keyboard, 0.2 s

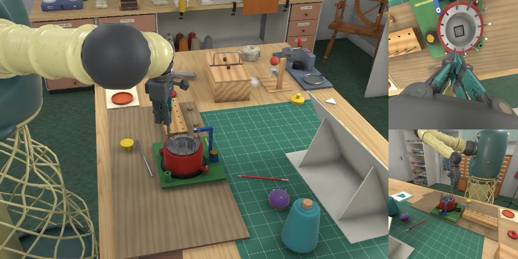R -98 716 1054, 0 100 0, -29 0 -96, 2. Base. Camera 919, 0 58 81, 100 0 0

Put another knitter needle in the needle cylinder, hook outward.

> f2 x2
